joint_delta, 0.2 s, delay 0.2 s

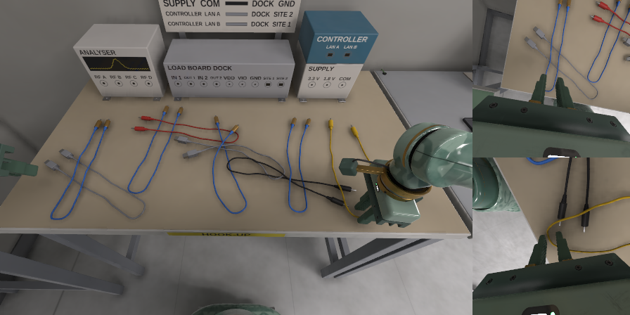R joints 61 69 -69 136 105 -108 17, 335 -274 25, -1 1 -100, 99 -13 -1, 20. L joints 107 100 -99 138 100 -87 65, 375 403 131, 40 0 -92, 1 -100 0, 20. Torso joints 305. Base. Head 0 54. Camera 152 0 472, 59 0 -80, 0 -100 0

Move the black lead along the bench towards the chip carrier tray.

R596512519526642425553500 B500500500 E500499
